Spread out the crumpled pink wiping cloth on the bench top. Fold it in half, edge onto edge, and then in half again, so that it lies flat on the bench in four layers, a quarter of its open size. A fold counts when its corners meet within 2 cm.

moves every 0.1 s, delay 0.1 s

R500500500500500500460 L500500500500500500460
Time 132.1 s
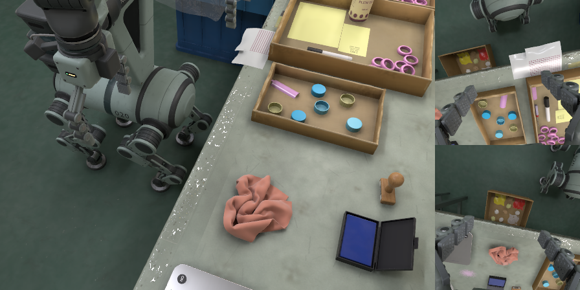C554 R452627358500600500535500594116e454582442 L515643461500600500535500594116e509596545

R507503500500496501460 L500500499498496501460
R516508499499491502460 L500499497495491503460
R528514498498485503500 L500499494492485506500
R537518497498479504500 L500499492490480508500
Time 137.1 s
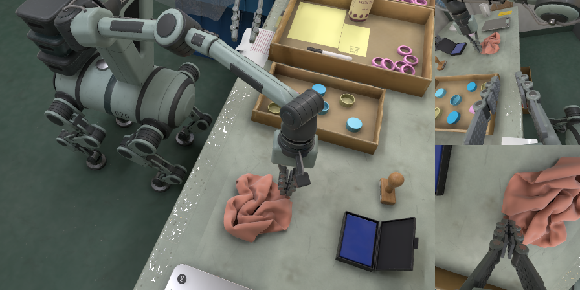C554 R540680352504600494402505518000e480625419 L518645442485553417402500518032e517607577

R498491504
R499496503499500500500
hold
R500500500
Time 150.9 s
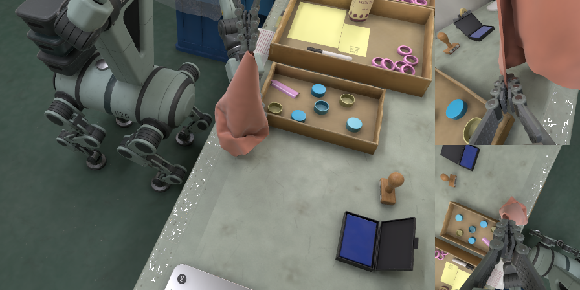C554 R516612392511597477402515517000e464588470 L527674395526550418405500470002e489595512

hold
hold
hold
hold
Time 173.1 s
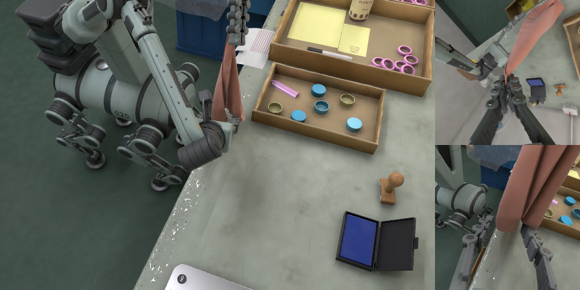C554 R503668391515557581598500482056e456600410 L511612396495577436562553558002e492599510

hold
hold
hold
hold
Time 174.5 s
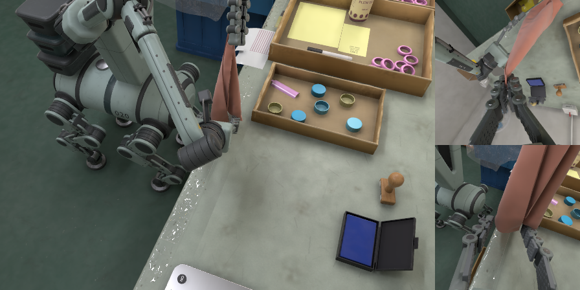C554 R503668391515557581598500482056e456600410 L511612396495577436562553558002e492599510

R501500501500500500460
R501500500500500500460
R500500500500500500490
R500500500500500500490
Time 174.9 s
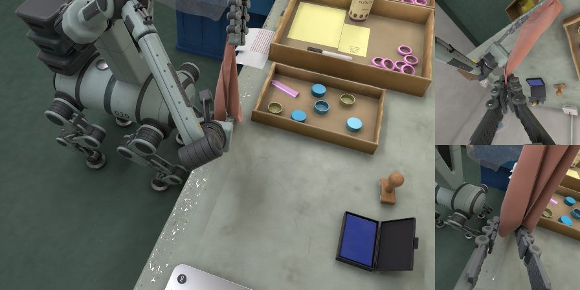C554 R503668391515557581598500482025e456600410 L511612396495577436562553558002e492599510

R500500500500500500491
R500500500500500500492
R500500500500500500492
R500500500500500500495
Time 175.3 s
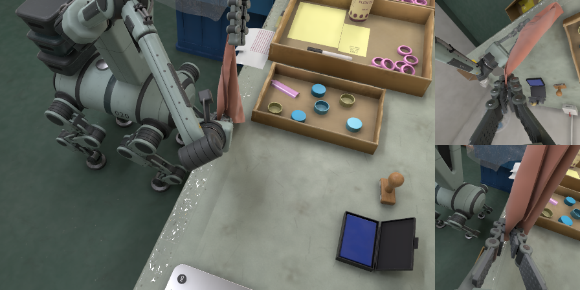C554 R503668391515557581598500482006e456600410 L511612396495577436562553558002e492599510

hold
hold
hold
hold
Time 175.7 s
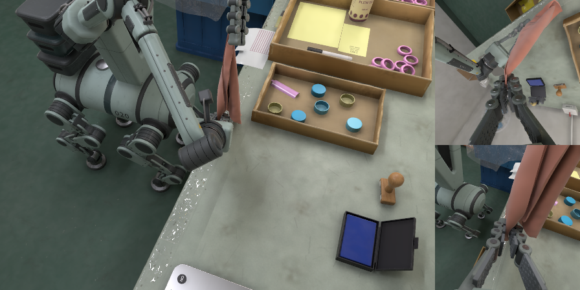C554 R503668391515557581598500482005e456600410 L511612396495577436562553558002e492599510

hold
hold
hold
hold
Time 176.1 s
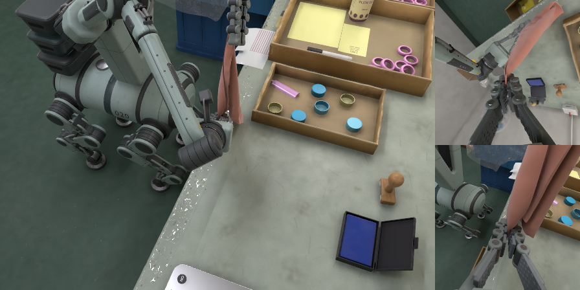C554 R503668391515557581598500482003e456600410 L511612396495577436562553558002e492599510

hold
hold
hold
hold
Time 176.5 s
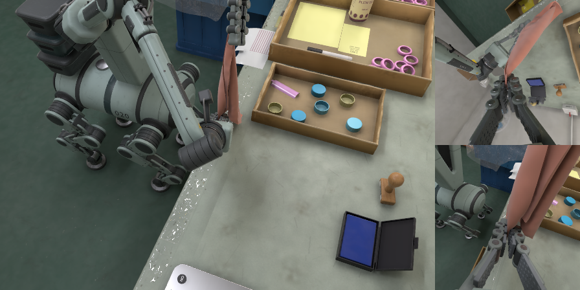C554 R503668391515557581598500482003e456600410 L511612396495577436562553558002e492599510

hold
hold
hold
hold
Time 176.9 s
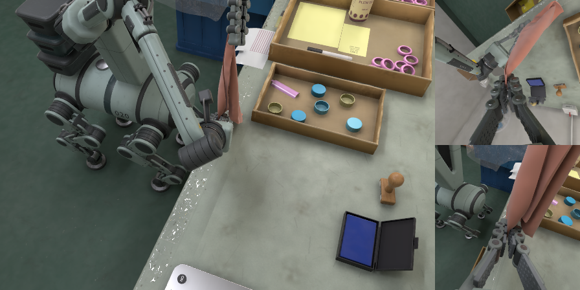C554 R503668391515557581598500482003e456600410 L511612396495577436562553558002e492599510

hold
hold
hold
hold
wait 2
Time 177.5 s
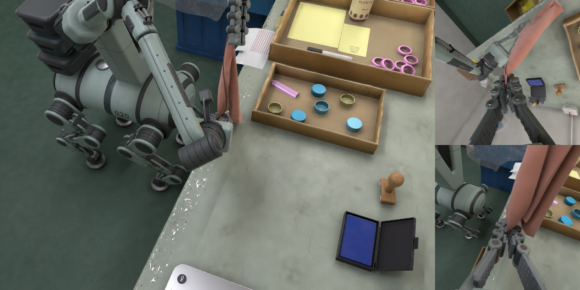C554 R503668391515557581598500482003e456600410 L511612396495577436562553558002e492599510

hold
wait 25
R501499496497501500500 L502500500499496503500
R502498491494501501500 L505501499499492507500
R503497486491501502500 L509501498498488511500
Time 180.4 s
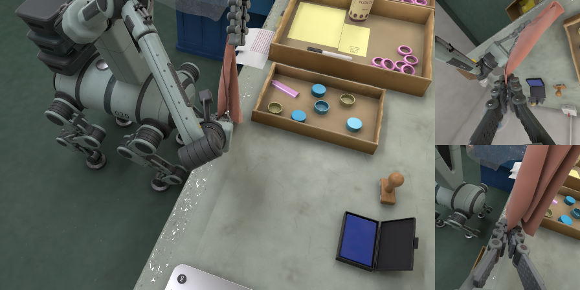C554 R503668390515559579598500481003e456599411 L511612396495576436560554559002e492599510

R504498480489502502500 L510503497498485514500
R505497476487503502500 L512504497499482517500
R505496474485503503500e509501508 L513505496499480518500e503502501
R505495472485503503500e513504510 L514506496499480519500e504501502
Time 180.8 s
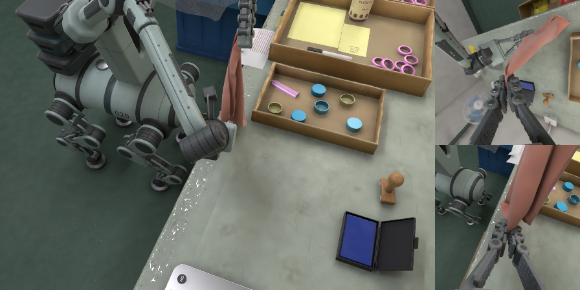C554 R505666382515572568598499479003e457599412 L515613395494573432532565568002e494601511

R505494471485503503500e510504506 L514506497498480519500e505503502
R505493469484503503500e505503503 L514507496499481519500e506505501
R504491469484503503500e504503501 L513507496499482519500e506506500
R505489469485503503500 L514507497499482519500
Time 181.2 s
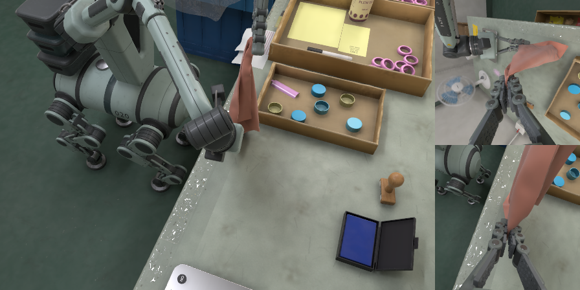C554 R507663369514586549597498474003e461601415 L522616393494570429490570570002e496602511

R506488469485503503500 L514508497499482519500
R506485470484503502500 L514509496499482519500
R507483471484503502500 L514509496499483519500
R508482473485503503500 L514509497499483519500
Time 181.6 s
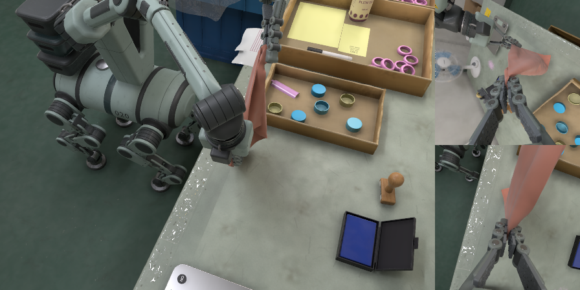C554 R510657355512596526596496471003e463603414 L528620391494567426452563561002e499605511

R509483475485503503500 L514510496500483518500
R510482477484503502500 L513510496500484518500
R511482479484503502500 L512510496499485518500
R512482482485503503500 L514511496499485518500
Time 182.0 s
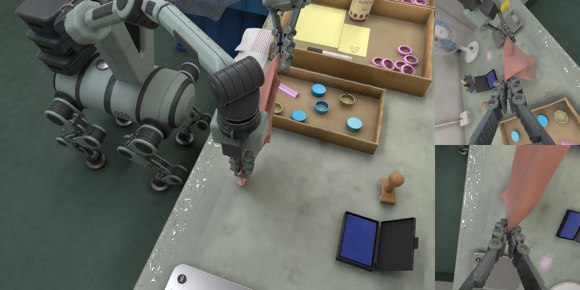C554 R515648343509600500594491468003e465607413 L534625390494564424419542542002e502610509

R513484484485503503500 L515511496499486518500
R513486485484503503500 L513512496499487517500
R514487487484503503500 L513511497499487516500
R514488490486503502500 L513510497499488515500
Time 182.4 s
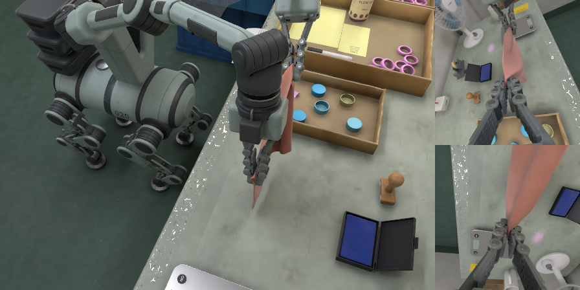C554 R520642336504598479593489466003e467609413 L540629388494561421405521524002e503614508

R512491491488502502500 L511510496499490513500
R509494494490501502500 L508508497500493509500
R506496496493501501500 L506505498500496505500
R503497498496501500500 L503502500500498502500
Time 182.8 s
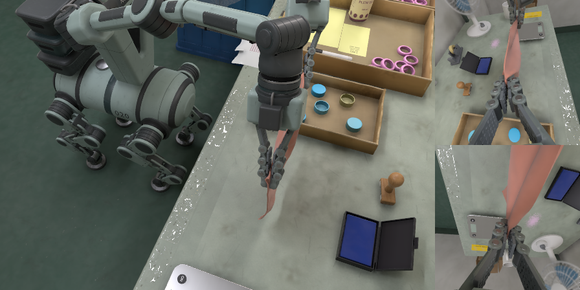C554 R525638333500592461593485466003e471612415 L545633387494559420400502510002e504619506

L501501500
R501500500
hold
hold
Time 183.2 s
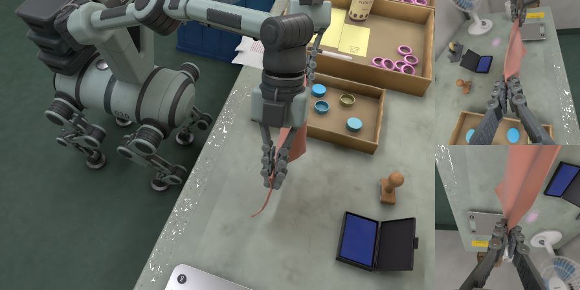C554 R526637332500590457592484465003e472612416 L546634387494559419400500508002e504619505

hold
hold
L500500500500500501500
hold
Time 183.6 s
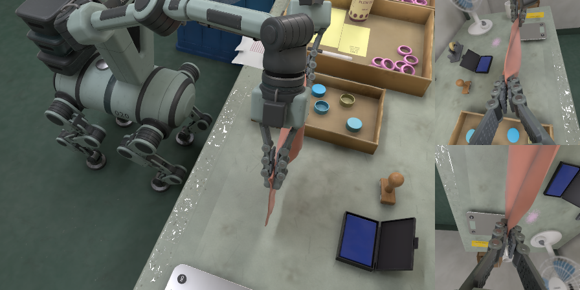C554 R526637332500591458592484465003e472612416 L546634387494559419400500508002e504619505

hold
hold
hold
hold
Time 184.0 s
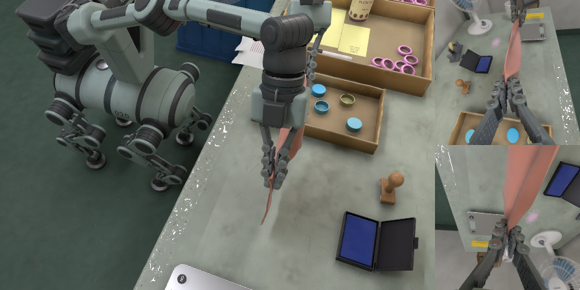C554 R526637332500591458592484465003e472612416 L546634387493559419400500508002e504620505

hold
hold
hold
hold
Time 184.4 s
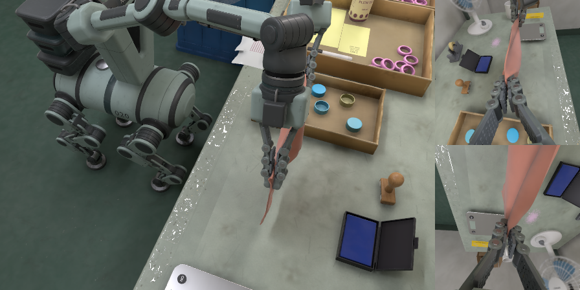C554 R526637332500591458592484465003e472612416 L546634387493559419400500508002e504620505

hold
hold
hold
hold
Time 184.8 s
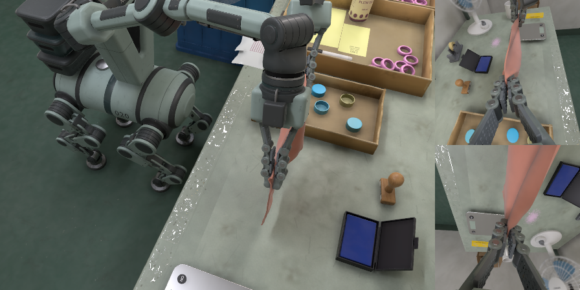C554 R526637332500591458592484465003e472612416 L546634387493559419400500508002e504620505

hold
hold
hold
hold
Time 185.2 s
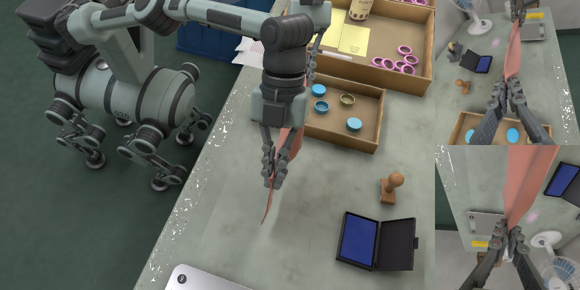C554 R526637332500591458592484465003e472612416 L546634387493559419400500508002e504620505

hold
hold
hold
hold
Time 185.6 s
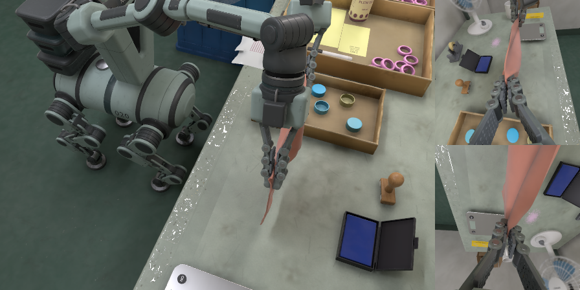C554 R526637332500591458592484465003e472612416 L546634387493559419400500508002e504620505

hold
hold
hold
hold
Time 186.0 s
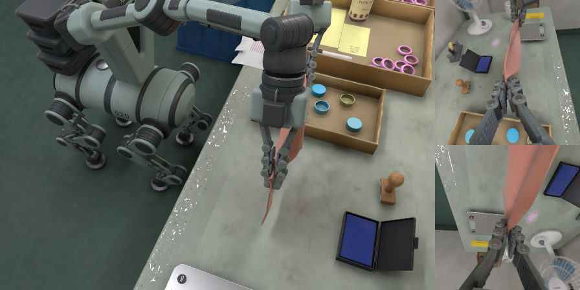C554 R526637332500591458592484465003e472612416 L546634387493559419400500508002e504620505

hold
hold
hold
Le503504501
hold
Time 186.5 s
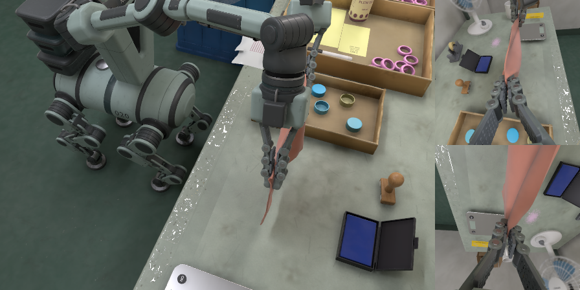C554 R526637332500591458592484465003e472612416 L546634387494559420400500508002e504620505

Le504507500
hold
L501499500e504508500
Le504509499
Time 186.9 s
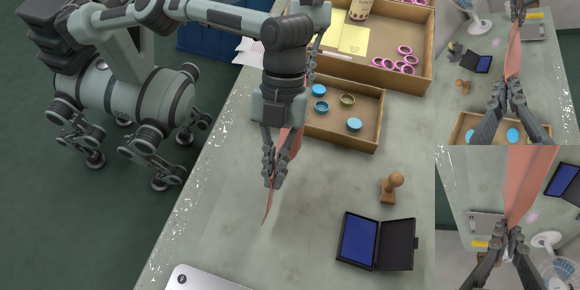C554 R526637332500591458592484465003e472612416 L546634387493559420400500508002e506623505

Le502508499
hold
Le501507498
hold
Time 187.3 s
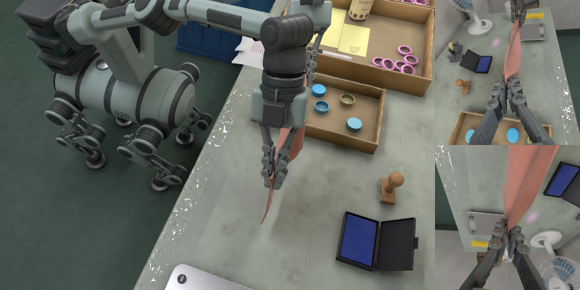C554 R526637332500591458592484465003e472612416 L546634387494559420400500508002e507625505

Re503505500
hold
Re505508500
hold
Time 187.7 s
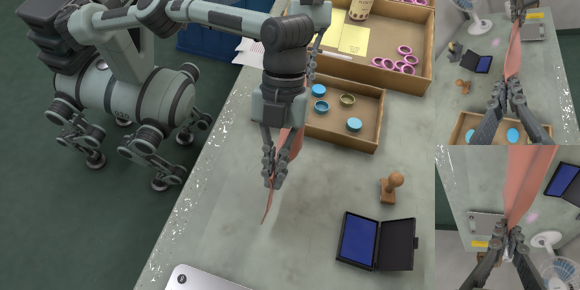C554 R526637332500591458592484465003e472613416 L546634387493559420400500508002e507627504

R500500499e504508499
Re504508498
hold
Re503507498
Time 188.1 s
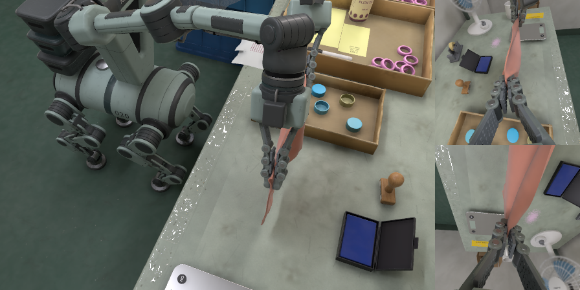C554 R526637332500590457593484465003e474616416 L546634387493559420400500508002e507627504

hold
R500501500e502508497
Re502509496
hold
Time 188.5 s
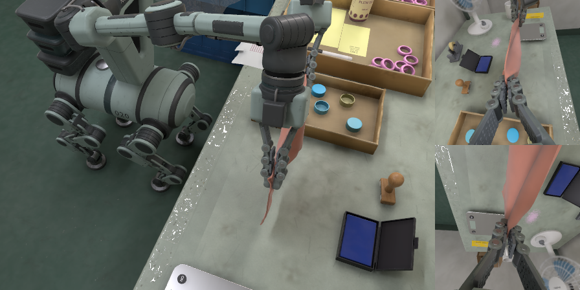C554 R526637332500591457592484465003e475619415 L546634387493559419400500508002e507627504

Re500506495
hold
R500502499e500508495 L500501499
R499507500e508515500 L499507500
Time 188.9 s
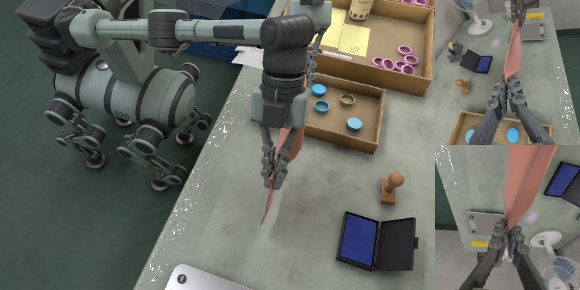C554 R526637332500591458592484465003e476622414 L546634387493559420400500508002e507627504

R498515499e515522508 L497515501
R497523501500500499500e521531515 L494523503501501498500
R492528502499500498500 L486526506503502496500
R487527504498500496500 L481527507505502494500
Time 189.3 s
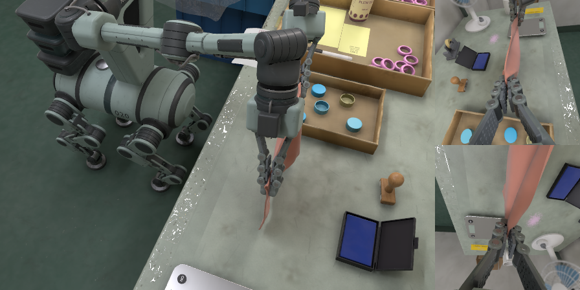C554 R524645332501590457592483466003e481632417 L543642387494560420400502509002e513630509

R483524505497501494500 L479525508507503493500
R479522506496501493500 L477523509508503493500e506502508
R478523507496501493500 L477523509508503493500
R478523508496501493500 L476524508507503492500
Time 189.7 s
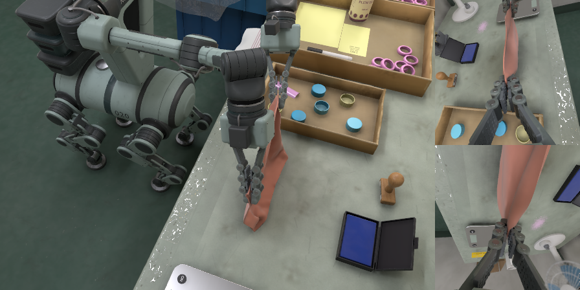C554 R515657335512587452589469467003e491654431 L532654391499569428402513514002e518632517

R478523507497501493500 L477524508507503492500
R478523507497501493500e501533513 L477523508507503493500
R478522506496501493500e499533511 L477523508508503493500
R480520506496500492500 L477523508508503492500
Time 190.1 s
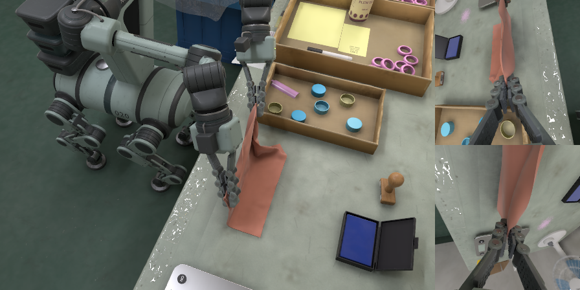C554 R507666338521582447585458468003e492665437 L523663394504576435404521519002e519630519

R482518506497500491500 L477522508507503491500
R483516505496501490500e497523510 L479519507506502489500
R484514505496501488500e493530505 L481517506506502487500
R485513505496500488500e491531504 L482516506506502486500
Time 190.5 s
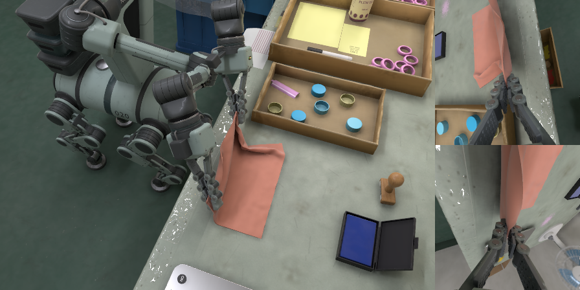C554 R498674340535573442576441472003e490680443 L512674398516581443410536526002e515624517

R486512504495500488500e490529504 L483516506505501486500
R488511503496500490500e493522505 L486513505504501489500
R491508503498500493500e496512505 L490509503503501492500
R496503502 L495504501
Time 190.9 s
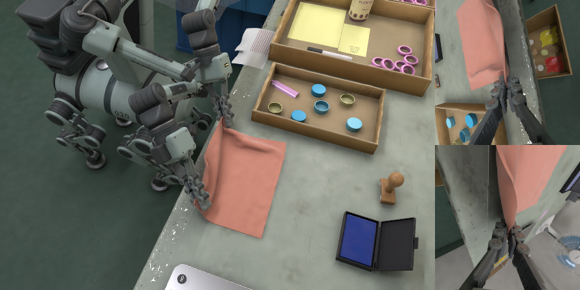C554 R493679342545564438566429475003e487688445 L507679400528581448418548530002e511620514

L498501500501500499500
R500501500500500500500
L500500500
hold
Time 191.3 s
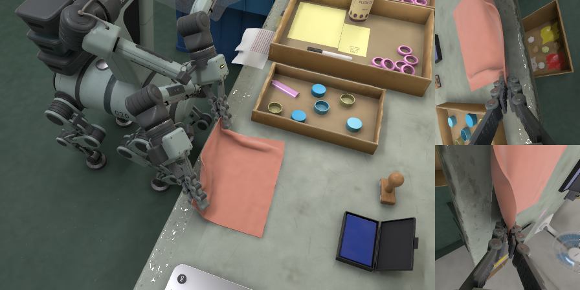C554 R492679342546563438565428476003e487690446 L506680400530581449419550530002e510619512

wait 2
R500500500500500500525 L500500500500500499525
R500501500
hold
L500500501
